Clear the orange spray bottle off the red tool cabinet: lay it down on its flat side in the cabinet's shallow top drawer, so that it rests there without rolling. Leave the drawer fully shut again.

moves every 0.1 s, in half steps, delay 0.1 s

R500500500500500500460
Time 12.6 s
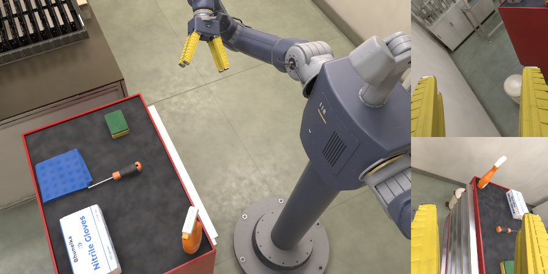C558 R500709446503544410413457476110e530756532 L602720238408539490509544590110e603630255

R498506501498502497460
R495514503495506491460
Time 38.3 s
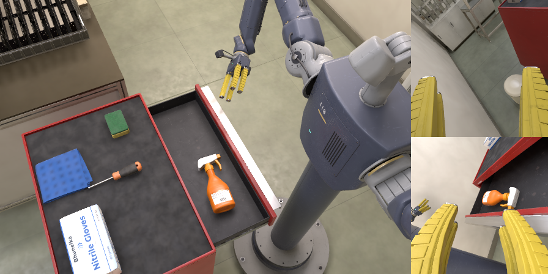C558 R525764465470512405462589523065e559679555 L602720238408539490509544590110e603630255

R502546545490548474500
R499568535486544471500
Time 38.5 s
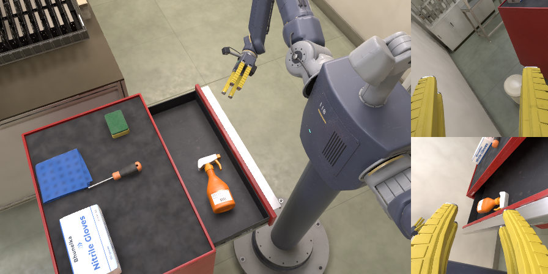C558 R525767471454512412474593527065e561680555 L603720238408539490509544590110e603630255

R496584525484542468500
R494586517483536470500e429592492
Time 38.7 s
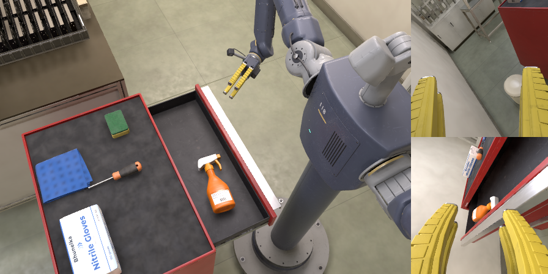C558 R525773475441513420488596525065e558686556 L603720238408539490509544590110e603630255

R493578513486528476500e428588485
R495562507489520481500e448568485
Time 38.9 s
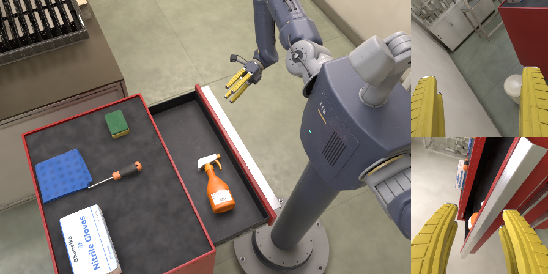C558 R525783478432516428502598519065e551696555 L602720238408539490509544590110e603630255

R494540501493514488500e469546490
R488518495496508493500
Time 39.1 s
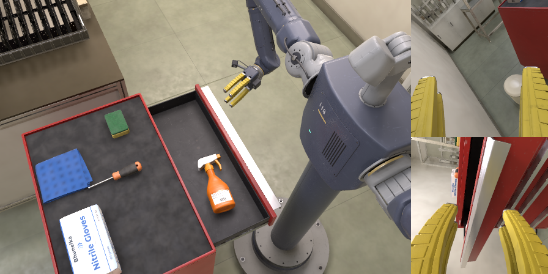C558 R524790479428518433511598514065e545703554 L602720238408539490509544590110e603630255

R480506488
R467500482
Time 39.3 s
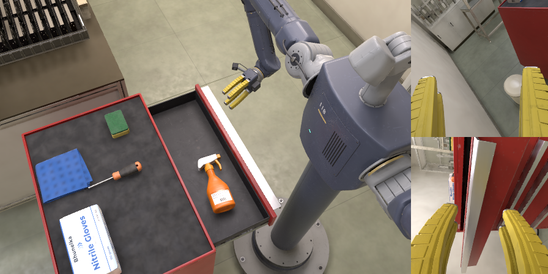C558 R523792478426519435514598512065e543706553 L602720238408539490509544590110e603630255

R459498479
R459498479
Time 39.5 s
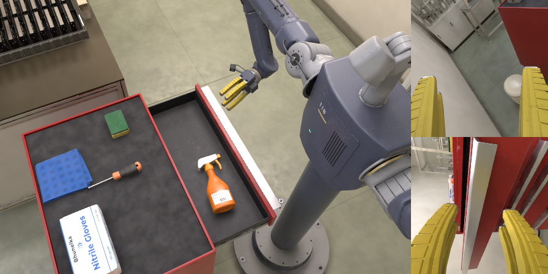C558 R520792477426519435514598512065e543706553 L602720238408539490509544590110e603630255

R466500485
R475500489
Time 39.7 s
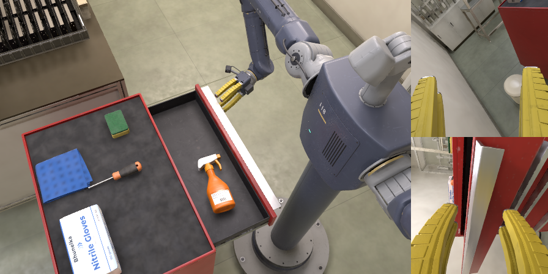C558 R515792475426519435514598512065e543706553 L602720238408539490509544590110e603630255

R484500493500500500460
R494500497500500500460
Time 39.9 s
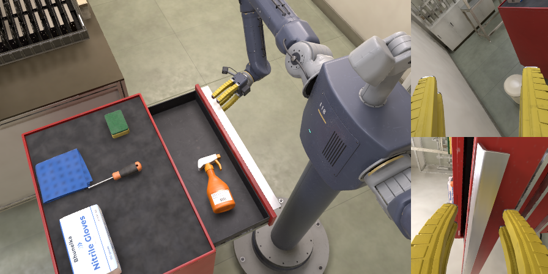C558 R512792473426519435514598512065e542706553 L602720238408539490509544590110e603630255

R499500498500500500460
hold
